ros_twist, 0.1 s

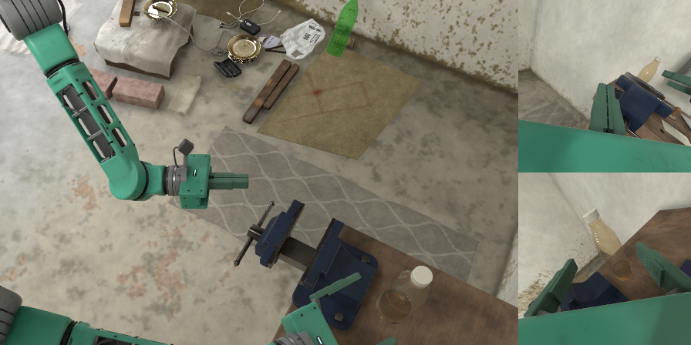R 571 -142 171, 81 55 -19, 51 -83 -22, 104. L 355 117 117, 100 5 2, 5 -97 22, 0. Base. Camera 400 -355 986, -3 49 -87, 100 7 0

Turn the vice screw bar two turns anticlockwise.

right_twist: {linear: {x: 0.044, y: -0.019, z: -0.028}, angular: {x: -0.56, y: -0.08, z: 0.68}}
right_gripper: {position: 0.104}
left_twist: {linear: {x: -0.022, y: -0.069, z: -0.073}, angular: {x: 0.52, y: 0.00, z: -0.47}}
left_gripper: {position: 0.000}
cmd_vel: {linear: {x: 0.000, y: 0.000}, angular: {z: 0.00}}
